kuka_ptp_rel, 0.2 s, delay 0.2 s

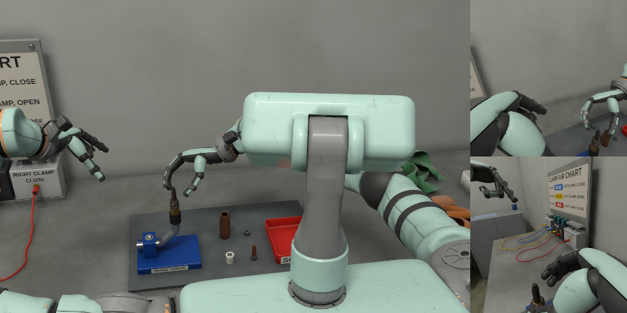R joints 86 24 -56 68 130 -63 35, 514 146 194, -56 52 -64, 68 73 0, 36, tips 13 15 104, 20 64 105, 6 64 105. L joints 31 101 -2 112 -76 60 -154, 465 286 301, -1 -67 -74, -100 1 1, 61, tips 13 11 103, 13 -89 104, 5 -37 62. Torso joints 230. Base. Camera -357 172 805, 84 -14 -52, -16 -99 1

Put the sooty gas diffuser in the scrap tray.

R: PTP_REL {A1 2.09, A2 4.98, A3 -6.01, A4 8.39, A5 -12.12, A6 9.93, A7 14.50}
R: GRIP(36.7)
R: SET_index({index_x 0.0, index_y -1.0, index_z 0.0})
L: PTP_REL {A1 -0.08, A2 -0.04, A3 0.01, A4 -0.06, A5 0.02, A6 0.00, A7 -0.10}
L: GRIP(60.6)
